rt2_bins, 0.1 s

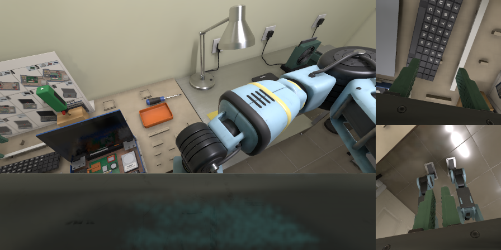R 227 -22 972, 0 0 -100, 0 -100 0, 11. L 338 639 964, 0 1 -100, 91 42 1, 56. Base. Head 0 54. Camera 108 0 1416, 58 0 -81, 0 -100 0

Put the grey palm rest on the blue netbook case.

0 128 128 128 128 128 128 230 112 122 122 128 128 128 126 128 128 128 128 128
